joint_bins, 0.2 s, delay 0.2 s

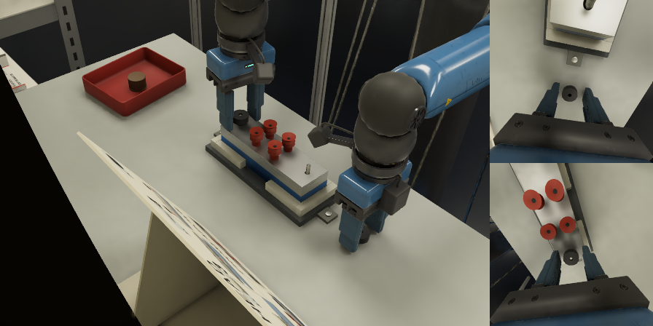R joints -22 5 97 0 -102 124, 442 -66 74, 1 0 -100, 98 -20 1, 42. L joints -3 1 91 0 -93 91, 445 197 16, 0 0 -100, -100 4 0, 46. Torso joints 819. Base. Camera 920 455 608, -51 -54 -67, -73 68 1

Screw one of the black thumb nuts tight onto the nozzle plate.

129 128 128 129 128 80 114 128 128 128 128 128 128 124 128 128 128 128
